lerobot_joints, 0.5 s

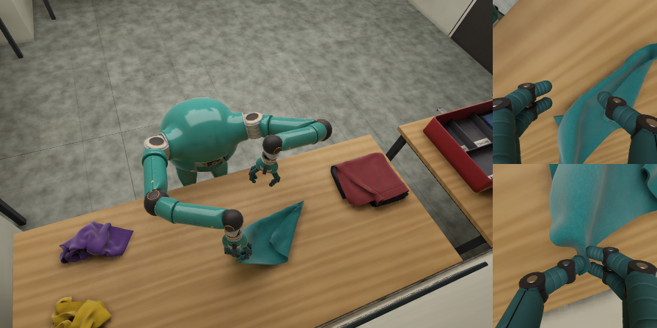R joints 138 45 -72 66 93 -97 -17, 648 -59 948, 21 4 -98, 34 93 12, 0, tips 0 5 141, 12 20 145, -12 22 145. L joints 144 77 -66 119 123 -102 -50, 398 153 982, 7 -5 -100, 64 77 1, 55, tips 0 37 146, 12 -36 146, -12 -36 146. Torso joints 276. Base. Camera 965 -250 2130, -49 27 -83, 37 93 8
{"right_j1.pos": 137.8, "right_j2.pos": 44.6, "right_j3.pos": -71.8, "right_j4.pos": 66.0, "right_j5.pos": 93.3, "right_j6.pos": -97.3, "right_j7.pos": -16.5, "right_grip.pos": 0, "right_thumb_x.pos": 0.0, "right_thumb_y.pos": 4.8, "right_thumb_z.pos": 141.3, "right_index_x.pos": 11.5, "right_index_y.pos": 20.5, "right_index_z.pos": 144.6, "right_middle_x.pos": -11.5, "right_middle_y.pos": 21.8, "right_middle_z.pos": 145.3, "left_j1.pos": 143.8, "left_j2.pos": 77.3, "left_j3.pos": -65.7, "left_j4.pos": 119.4, "left_j5.pos": 122.5, "left_j6.pos": -101.8, "left_j7.pos": -49.6, "left_grip.pos": 44, "left_thumb_x.pos": 0.0, "left_thumb_y.pos": 36.7, "left_thumb_z.pos": 145.8, "left_index_x.pos": 11.5, "left_index_y.pos": -35.7, "left_index_z.pos": 146.4, "left_middle_x.pos": -11.5, "left_middle_y.pos": -35.9, "left_middle_z.pos": 146.4, "t1.pos": 276.3, "forward.pos": 0.0, "left.pos": 0.0, "turn_left.pos": 0.0}

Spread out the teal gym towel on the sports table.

{"right_j1.pos": 138.3, "right_j2.pos": 44.8, "right_j3.pos": -71.7, "right_j4.pos": 65.1, "right_j5.pos": 92.3, "right_j6.pos": -96.8, "right_j7.pos": -15.8, "right_grip.pos": 0, "right_thumb_x.pos": 0.0, "right_thumb_y.pos": 24.0, "right_thumb_z.pos": 127.5, "right_index_x.pos": 11.5, "right_index_y.pos": 4.3, "right_index_z.pos": 139.4, "right_middle_x.pos": -11.5, "right_middle_y.pos": 2.4, "right_middle_z.pos": 139.0, "left_j1.pos": 143.8, "left_j2.pos": 77.2, "left_j3.pos": -65.7, "left_j4.pos": 119.4, "left_j5.pos": 122.5, "left_j6.pos": -101.8, "left_j7.pos": -49.5, "left_grip.pos": 44, "left_thumb_x.pos": 0.0, "left_thumb_y.pos": 36.8, "left_thumb_z.pos": 145.7, "left_index_x.pos": 11.5, "left_index_y.pos": -35.8, "left_index_z.pos": 146.3, "left_middle_x.pos": -11.5, "left_middle_y.pos": -36.0, "left_middle_z.pos": 146.3, "t1.pos": 276.5, "forward.pos": 0.0, "left.pos": 0.0, "turn_left.pos": 0.0}
